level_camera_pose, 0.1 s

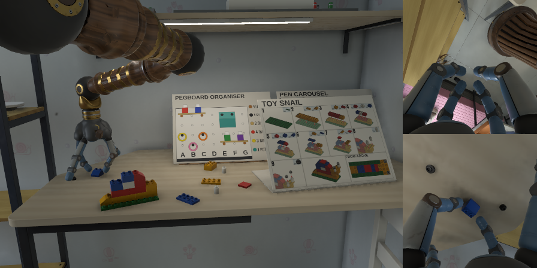R -383 344 988, 0 100 -1, -97 0 25, 47, tips 0 -33 179, 146 0 157, 0 34 179, -143 0 160. L -801 79 756, 0 100 0, 99 0 -17, 30, tips 0 25 178, 25 0 178, 0 -25 178, -25 0 178. Camera 374, 0 23 97, 100 2 0
R404586497500600499403500525047t500500500i500500500m500500500r500500500 L300520439500600500599500483030t500500500i500500500m500500500r500500500

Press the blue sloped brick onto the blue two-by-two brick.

R404588497500600500403500525047r496500497
